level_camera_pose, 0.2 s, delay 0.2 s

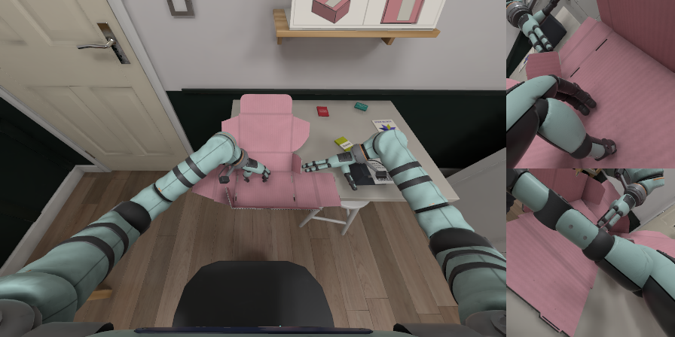R 262 531 323, -19 98 1, -98 -19 2, 81, tips 103 3 28, 23 121 81, 4 129 86. L 9 539 304, 0 100 0, -100 0 -8, 46, tips 13 -10 105, 18 -69 105, 3 -69 105. Base. Head 0 47. Camera 1314, 0 84 55, 100 0 0
R565633331481598501402481502081t500500500i500500500m500500500 L502635326500600500400500492046t500500500i500500500m500500500 B500500500 E500500

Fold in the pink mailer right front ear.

R578632317502600499400502502081t500498499 L502638326500600500400500492044t499498500i500500501m500499502 E501500
